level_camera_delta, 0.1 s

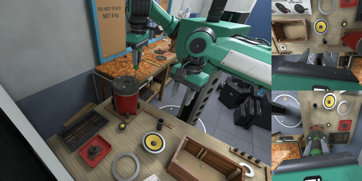R 14 235 529, -1 100 0, -49 -1 -87, 29. L 185 305 359, 0 100 0, -63 0 78, 50. Base. Camera 602, 2 61 79, 100 -4 0

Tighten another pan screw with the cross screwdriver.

R501498500500479500471 L500500500 B500500500
